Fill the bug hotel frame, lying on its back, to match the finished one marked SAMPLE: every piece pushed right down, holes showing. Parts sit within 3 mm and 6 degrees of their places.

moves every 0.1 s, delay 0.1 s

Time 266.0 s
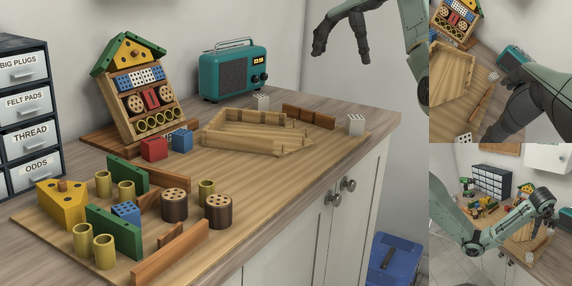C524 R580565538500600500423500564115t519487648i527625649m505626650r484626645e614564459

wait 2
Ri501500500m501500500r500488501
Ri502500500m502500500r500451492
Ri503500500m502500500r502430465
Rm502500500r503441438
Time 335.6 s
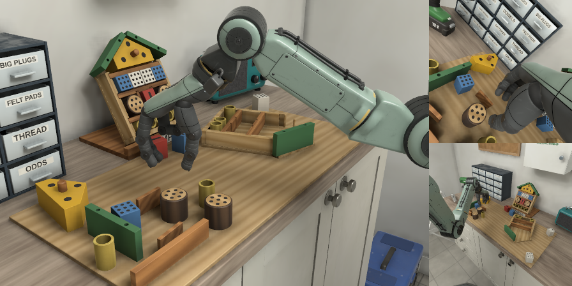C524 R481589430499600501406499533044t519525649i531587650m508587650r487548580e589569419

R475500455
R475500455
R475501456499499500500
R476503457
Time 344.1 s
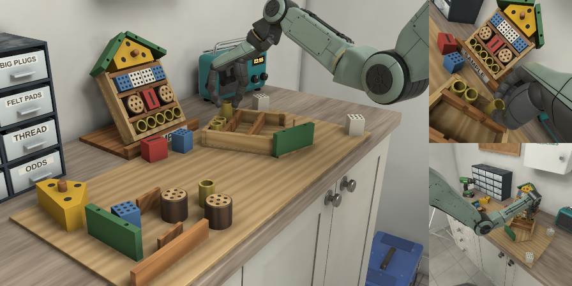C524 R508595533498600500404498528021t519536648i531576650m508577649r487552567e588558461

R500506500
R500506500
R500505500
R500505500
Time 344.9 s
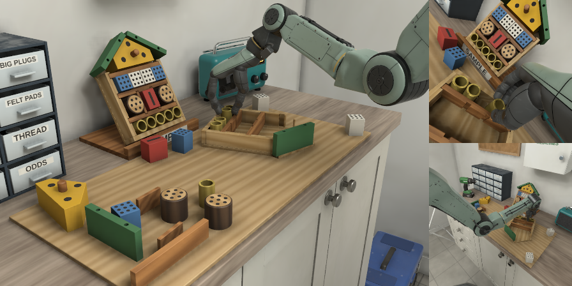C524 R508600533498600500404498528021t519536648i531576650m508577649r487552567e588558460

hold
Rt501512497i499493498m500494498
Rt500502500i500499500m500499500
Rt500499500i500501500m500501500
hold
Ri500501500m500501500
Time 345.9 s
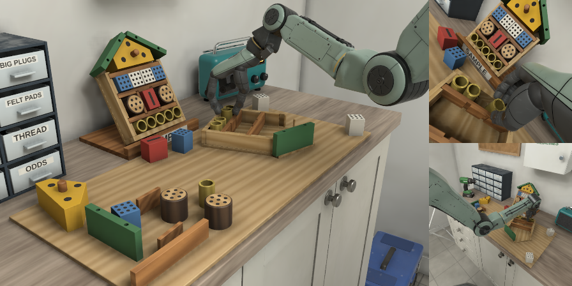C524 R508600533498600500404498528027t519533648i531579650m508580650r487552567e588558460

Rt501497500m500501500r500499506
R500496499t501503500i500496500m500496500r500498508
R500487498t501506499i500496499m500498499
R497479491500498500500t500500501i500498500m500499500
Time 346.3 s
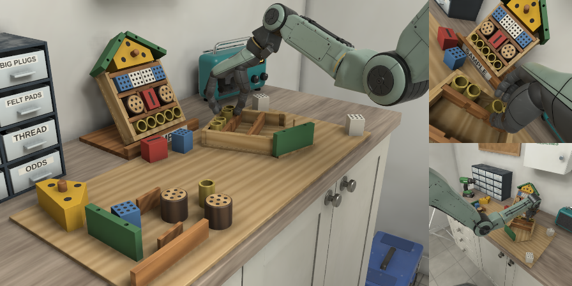C524 R508599533498600500404498528033t519530648i531582650m508582650r487549577e588558460

R491477475500495500500t500499500i500499500
R486482461500492500500t500506499i499496499m500496499r500500499
R482490453499490500500t500501500i500499500m500499500r500500501
R481496450499488500500t500502500i500499500m500499500r500500501
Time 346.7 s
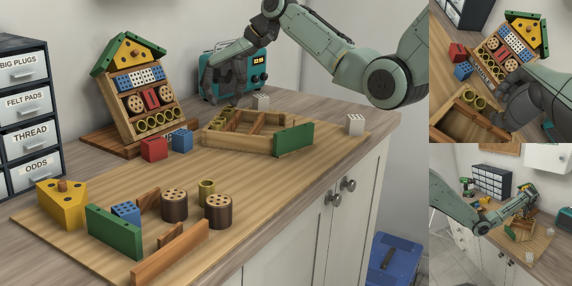C524 R504590520498600501402498519026t520534648i530578649m508580649r487548579e587561454

R482500449500487500500t500497501i500502501r500500501
R482501450500487499500i500501500
R481500450499486499500t500499500
R481500449499485500500
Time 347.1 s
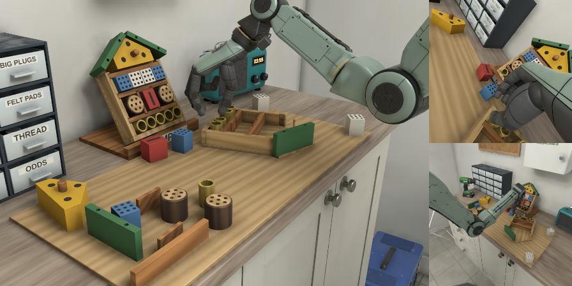C524 R497589497499600501400499500029t520532649i530580650m508581650r487548580e586563446

R482500449499485500500
R482500450499485500500
R482500450499485500500
R482500449499484500500
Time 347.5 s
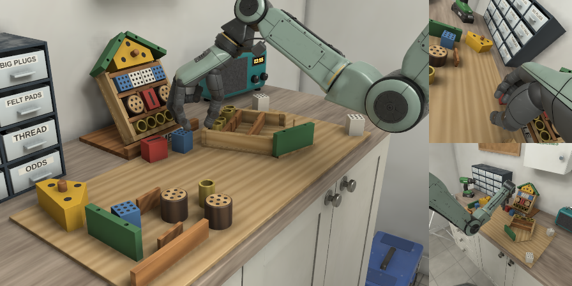C524 R490589477499600500402499480029t520532648i531580650m508581650r487548580e584564441

R482500450499484500500
R481500450500485500500
R481500450500485500500
R482500450499485500500
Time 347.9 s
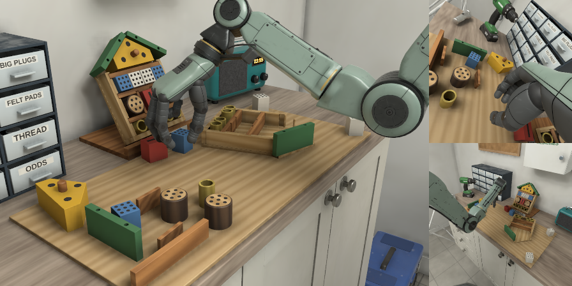C524 R482590452500600500411500454029t520532648i531580650m508580650r487548580e578563434

R482499450499485500500
R482500450499486500500
R482500450499487501500
R482499450500487501500
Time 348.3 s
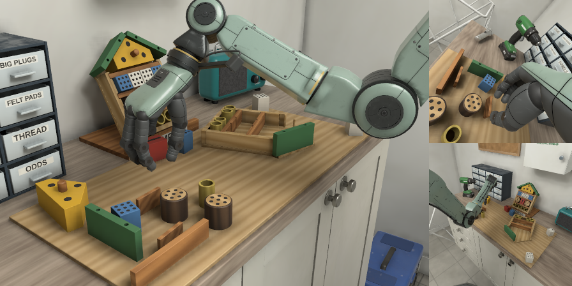C524 R475590429500600500423500436029t520532648i531580650m508580650r487548580e571561429

R482500450500488500500
R483501453499489500500
R486505459499491500500
R489508468499494501500
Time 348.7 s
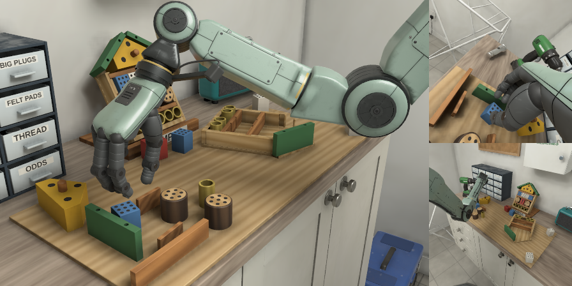C524 R469590410501600500435501424029t520532648i531580650m508580650r487548580e565558424

R493511481500497501500
R496511491500498501500
R499506497
hold
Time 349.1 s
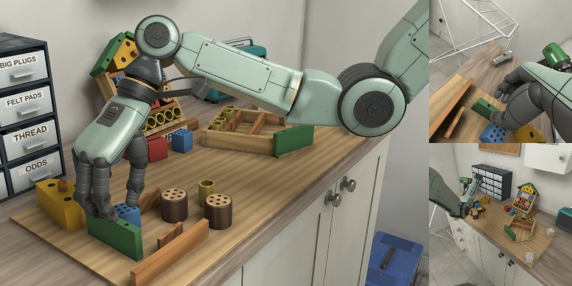C524 R465594399500600501441501420029t520532648i531580650m508580650r487548580e562557420

hold
hold
R500510501
R499520501
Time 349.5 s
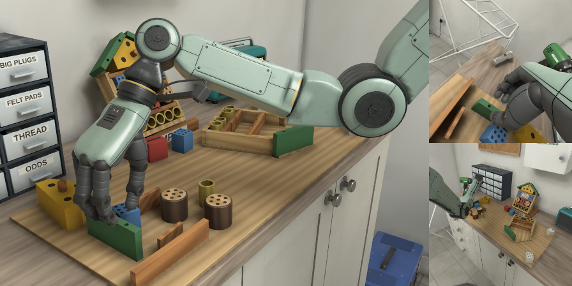C524 R465595399500600500441500420029t520532648i531580650m508580650r487548580e563557420

R500522500
R500517500500501500500
R500510500
hold
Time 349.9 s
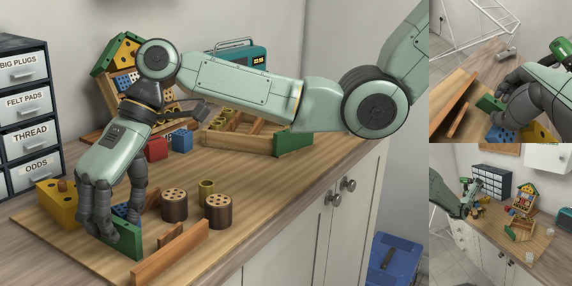C524 R465603399500600500440500420029t520532648i531580650m508580650r487548580e564558420

hold
hold
Rt500503500i500497500m500497500
Rt500504500i500495500m500496500
Rt500504500m500496500
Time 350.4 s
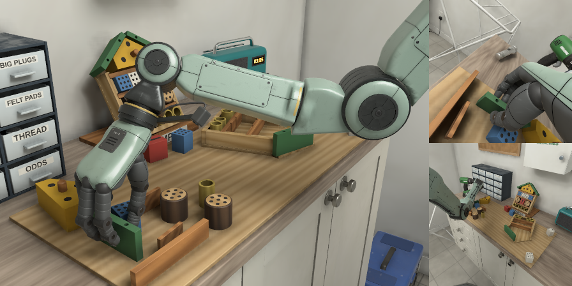C524 R465604399500600500440500420026t520534648i531578650m508579650r487548580e564558420

Rt500504500i500495500m500496500
Rt500503500i500495500m500496500
Rt500503500i500495500m500496500
Rt500503500i500495500m500496500
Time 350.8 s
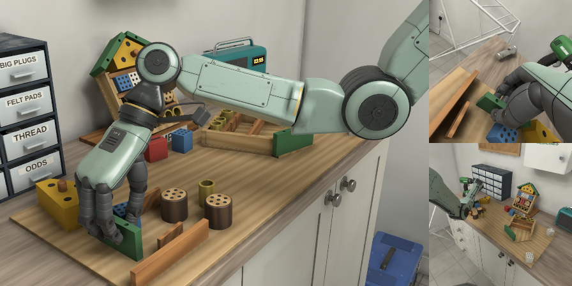C524 R465604399500600500440500420017t520538648i531573650m508574650r487548580e564558420

Rt500504500i500495500m500496500
Rt500499500i500500499m500495500
Ri500501499m500495500
R500496500t500505499i499496499m500499499
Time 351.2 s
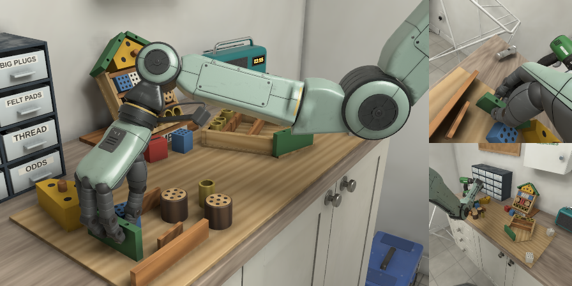C524 R465604399500600500440500420012t520538649i531570650m508569650r487548580e564558420

R500487500t501513497i499493499m500498498r500500497
R500474501t501519495i498490498m500496497r500500496
R500462501t502519494i498490497m500493497
R505458506m499492496r500500496
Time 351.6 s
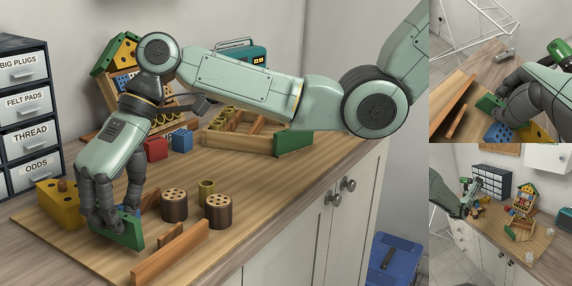C524 R465596400500600500440500420009t519541649i531568650m508570650r487549577e563557420

R513461515500501500500i499490496
R521472526499503499500r500500497
R528486534499504499500m500492497r500501497
R531496538500505499500
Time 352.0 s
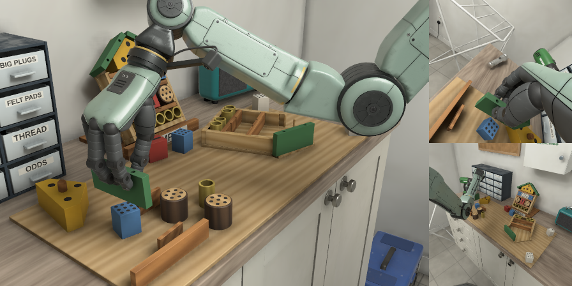C524 R470582406499600500438499421009t519541649i531568650m508569649r487549573e564557423

R533500539501505499500t503518494r500501497
R532501539501505499500
R532501538500505499500r500501497
R532501539500506499500
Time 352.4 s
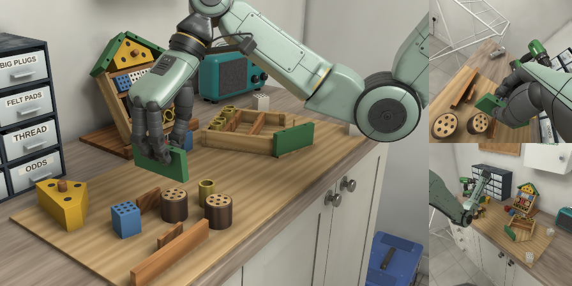C524 R483581423499600500432499426009t519541649i532568650m508569650r487550570e574563428

R532501539501506500500
R533501539501506499500t504518494r500501499
R532501539500506499500
R530501537500506499500
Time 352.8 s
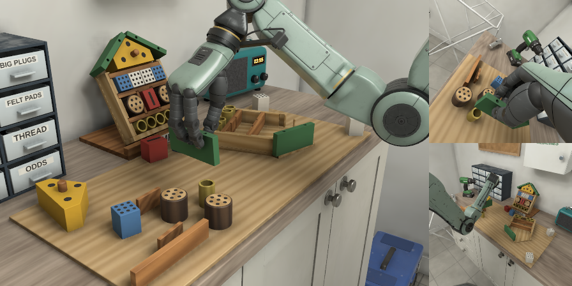C524 R499581443499600500425499434009t520541649i532568650m508569650r487551568e586567434

R529501535501506499500
R525501529501505499500
R519500523501504499500
R512501515501503499500
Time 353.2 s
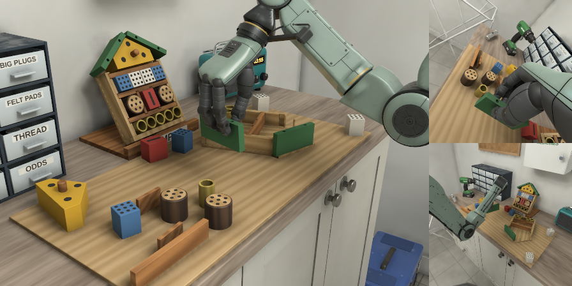C524 R509581456498600501420499440009t520541649i532568650m508569650r487551567e591568436

R505501506
R501500501i497489496
hold
hold
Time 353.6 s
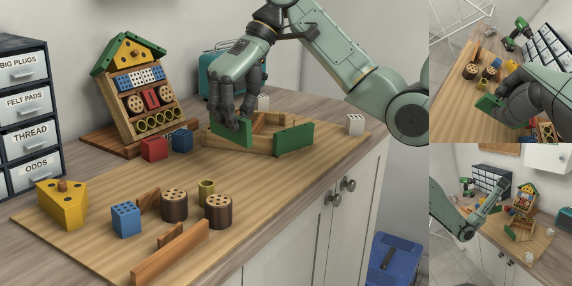C524 R512581460499600501419500442009t520541649i531568650m508569650r487551567e592568437

R500500500
Re502497499
R500501500e504493497
R500501500e505489496
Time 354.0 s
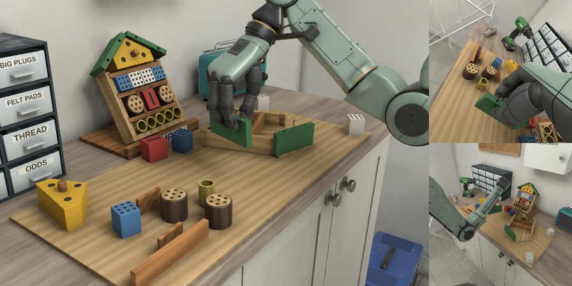C524 R512581460499600501419500442009t520541649i531568650m508569650r487551567e592568436

Re506487495
Re506485495
Re507484495
Re506484495
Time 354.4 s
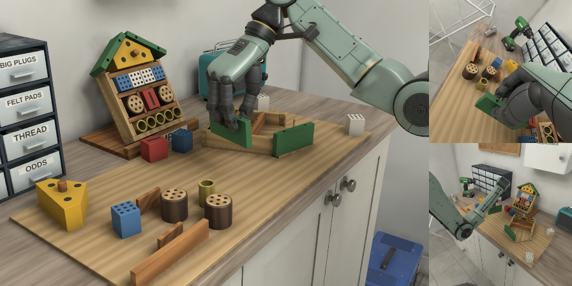C524 R512581460499600501419500442009t520541649i531568650m508569650r487551567e595560434

Re505485496
R500499500e504488497
Re503491498
hold
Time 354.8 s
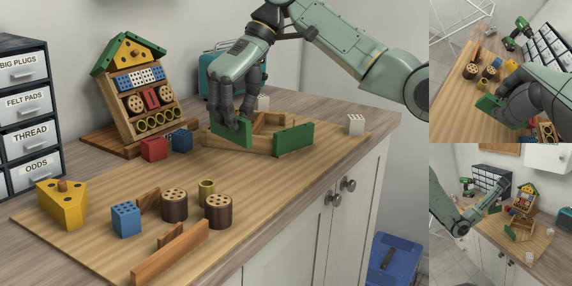C524 R512581460499600501419500442009t520541649i531568650m508569650r487551567e597555433

hold
hold
hold
R508499509500501500500
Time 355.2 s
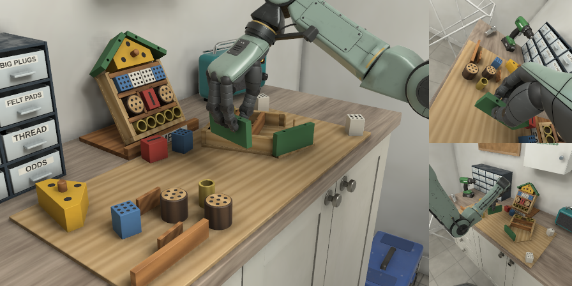C524 R512581460499600501419500442009t520541649i531568650m508569650r487551567e597554433

R516499519500503501500
R524499529500505501500
R529500536500506500500
R531500538500506499500
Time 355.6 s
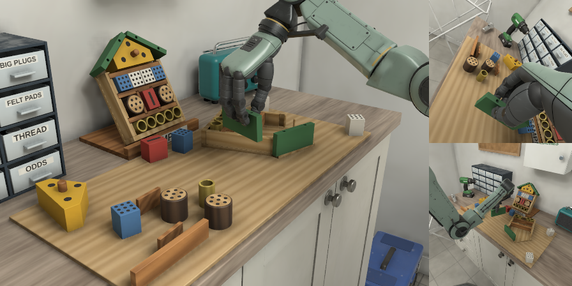C524 R519581470498600501416499446009t520541649i531568650m508569650r487551567e600555434

R532500539501506499500
R531499539501507500500
R532499539501507500500
R532500539501506499500
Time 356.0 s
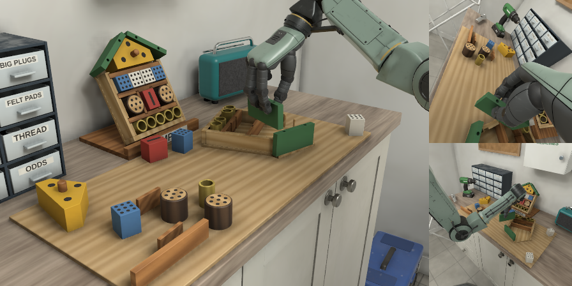C524 R535581490498600502410499456009t520541649i531568650m508569650r487551567e604554440

R532500539500505499500
R532500540500505499500t505518495
R532500540501505499500
R531504538501505499500
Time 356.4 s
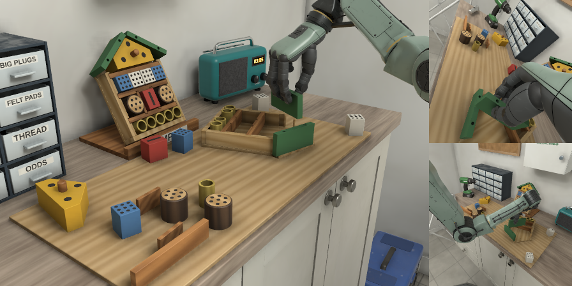C524 R548581508498600502407499463009t521541649i531568650m508569650r487551567e606552448

R529510534501504499500
R520519524501503499500
R510526514
R503524505
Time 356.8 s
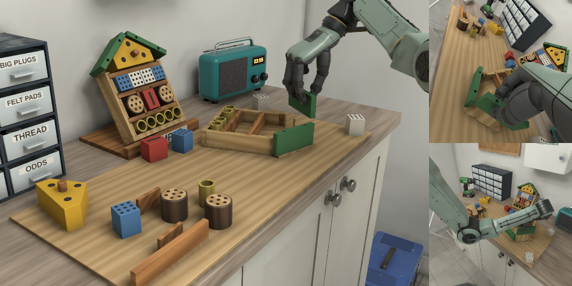C524 R557588519499600501405499468009t521540649i531568650m508568649r487551567e608551453

R500517501
R500509499
Rt503518494i498488496m499494498
hold
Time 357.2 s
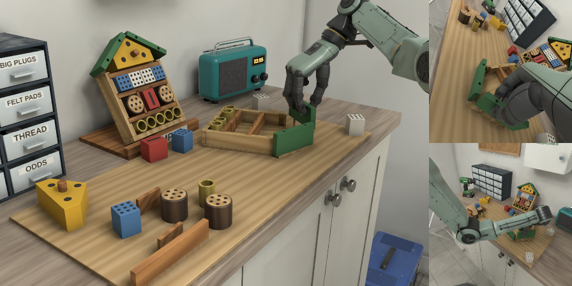C524 R557594520499600502405500468009t521540649i531568650m508568649r487551567e609551452

hold
hold
R500500499502500503500
R501501498503500505500
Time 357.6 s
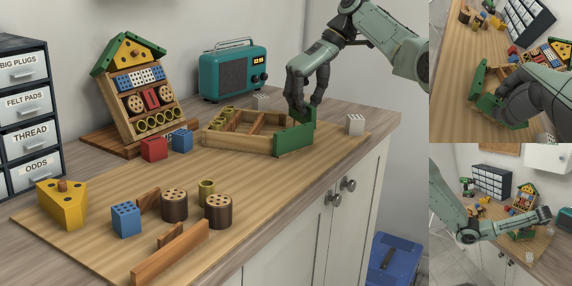C524 R557594520498600503405499468009t521541649i531568650m508569650r487551567e609551452

R501503498
R500504499
R500506500
R500506501
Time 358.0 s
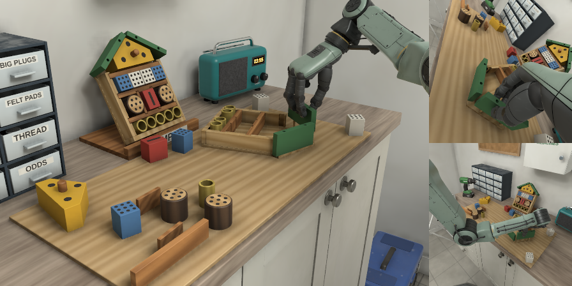C524 R557596520495600505405496468009t521541649i531568650m508569650r487551567e610552450

R500505500
R500505500
R500506499
R500505500
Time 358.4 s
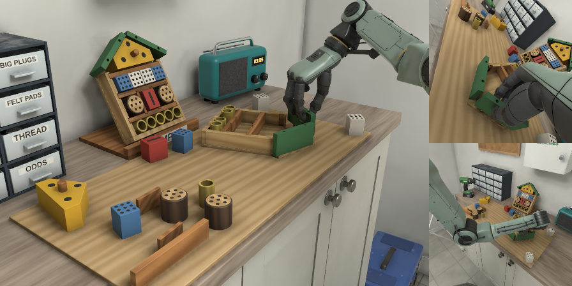C524 R557598520495600505405496468009t521541649i531568650m508569650r487551567e610552450

R500505500
R500505500
R500506500
R500505500
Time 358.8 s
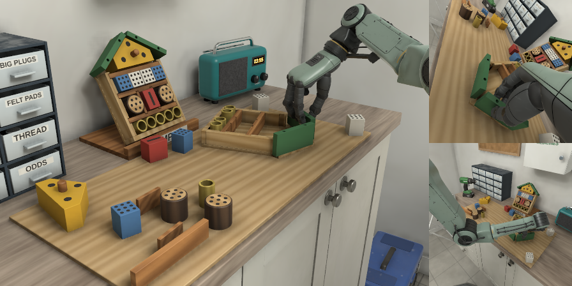C524 R557601520495600505405496468009t521541649i531568650m508569650r487551567e610552449

hold
hold
R500501500t502514496i498491497m500495498
Rt500505499i499497499m500498499
Rt500499500i500501500m500501500
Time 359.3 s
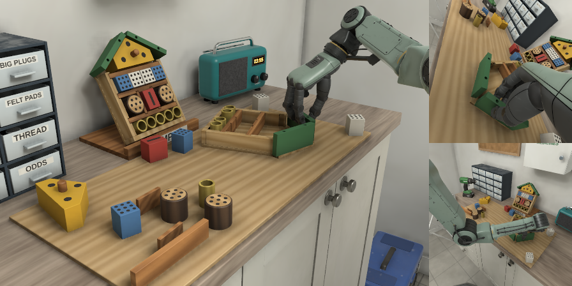C524 R557602520495600505405496468009t521540649i531568650m508569650r487551567e610552449

hold
Ri500501500m500501500
Rt500499500i500501500m500501500
Rt500497500i500503500m500503500
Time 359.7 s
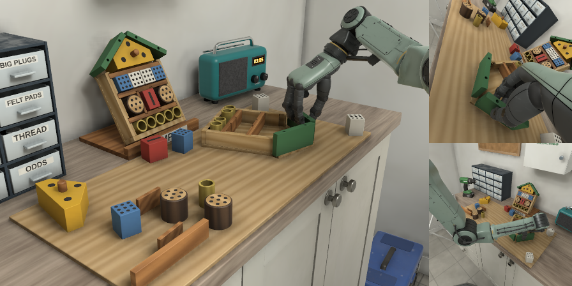C524 R557602520495600505405497468013t520538649i531570651m508570650r487551567e610552449

Rt500494500i500508500m500507500r500499503
Rt500496500i500507500m500506500r500499506
Rt499499500i499504500r500499507
Rt499502500r500499507
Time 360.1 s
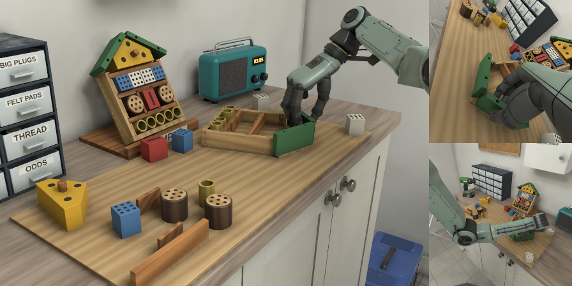C524 R557602520495600505405497468024t520534649i531577651m508577650r487550573e610552449

Rr500499506
Rt500501499r500499504
Rr500499503
R500498499t500501500i500499500m500499500
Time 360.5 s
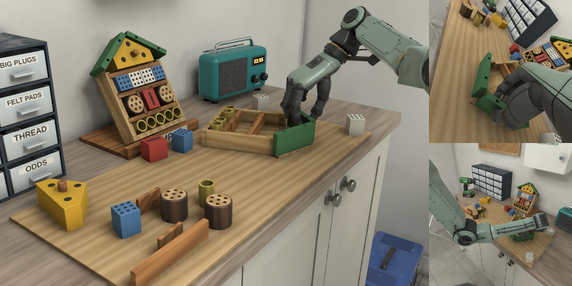C524 R557602520495600505405497468023t519536649i530577651m508577650r487549579e610552449

R499489499
R496480498500499500500
R486473493500496500500
R474471486500493500500
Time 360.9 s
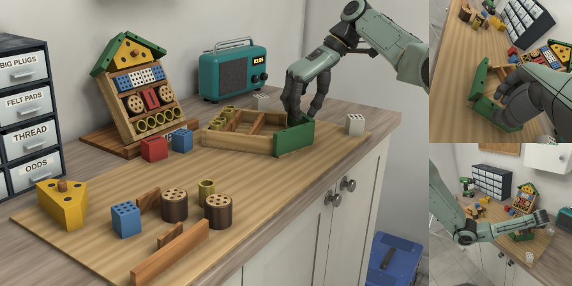C524 R556596519495600505406496466021t520536649i530576650m508576650r487548580e610552449

R464476479501490499500
R458484475501487499500
R456491472501485500500
R456495470501483500500
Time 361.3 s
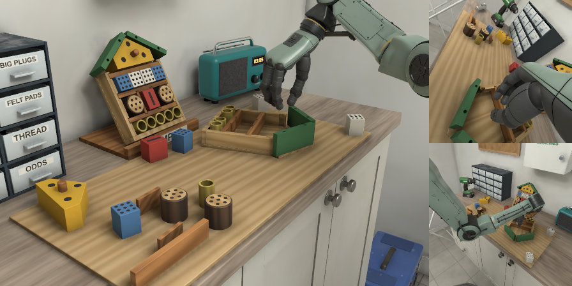C524 R537586507495600506414499448021t520536649i530576650m508576650r487548580e602551450

R458497468501482500500
R459499467501481500500
R460500465501480500500
R462500464502479500500
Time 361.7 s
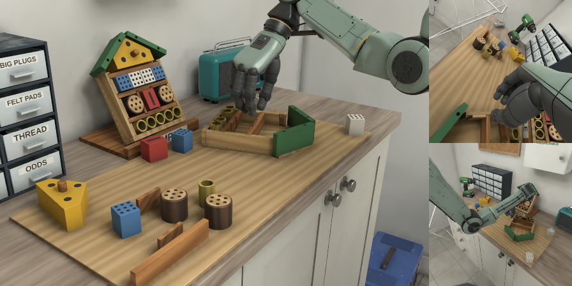C524 R519585491494600507433501426021t520536649i530576650m508576650r487548580e592549449

R463500463502477501500
R465500462502476501500
R469500462501478501500
R473500464501479501500
